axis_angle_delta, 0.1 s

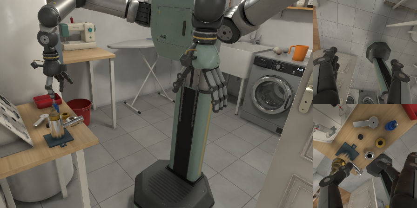R 560 -297 177, 0 0 -100, -77 -63 -1, 59, tips 0 -39 145, 23 101 131, 0 38 147, -23 103 129. L 423 332 332, 0 0 -100, 0 -100 0, 126, tips 0 76 145, 23 -74 147, 0 -74 147, -23 -74 147. Base. Camera 913 622 573, -67 -60 -44, -68 73 5

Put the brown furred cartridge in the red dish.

right position: 2.6 4.1 2.6; rotation: -0.01 0.10 1.00 1.0; gripper: 5.9; thumb: 0.0 0.0 0.0; index: 0.0 0.2 -0.2; middle: 0.0 0.0 0.0; ring: 0.0 0.0 0.0
left position: 0.0 0.0 0.0; rotation: -1.00 0.07 0.04 0.1
base: 0.0 0.0 0.0
